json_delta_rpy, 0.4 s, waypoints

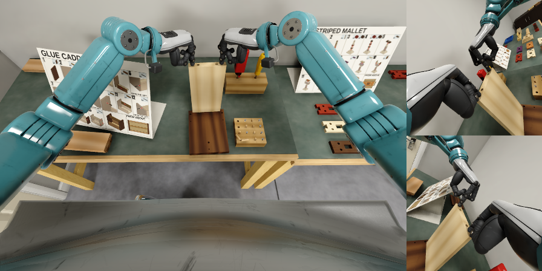R 570 -64 1087, 13 32 -94, 57 75 34, 0, tips 21 44 81, 17 49 125, 6 43 74. L 564 38 1087, 18 -31 -93, -65 67 -35, 0, tips 21 -44 80, 18 -48 125, 6 -44 74. Base. Head 0 62. Camera 94 0 1473, 47 0 -88, 0 -100 0

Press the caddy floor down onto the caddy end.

{"right": {"position": {"x": -0.1, "y": -0.3, "z": -18.5}, "rotation": {"roll": -0.4, "pitch": 0.5, "yaw": 0.1}, "thumb": {"thumb_x": 0.0, "thumb_y": 0.1, "thumb_z": 0.1}, "index": {"index_x": -0.6, "index_y": -1.2, "index_z": -0.5}, "middle": {"middle_x": 0.0, "middle_y": 0.0, "middle_z": -0.1}}, "left": {"position": {"x": -0.6, "y": 1.6, "z": -19.1}, "rotation": {"roll": 0.5, "pitch": 0.6, "yaw": 0.0}, "thumb": {"thumb_x": 0.7, "thumb_y": -0.4, "thumb_z": 0.2}, "index": {"index_x": -0.3, "index_y": -0.2, "index_z": -0.3}, "middle": {"middle_x": -0.5, "middle_y": 0.2, "middle_z": 0.6}}, "base": {"forward": 0.0, "left": 0.1, "turn_left": 0.0}}
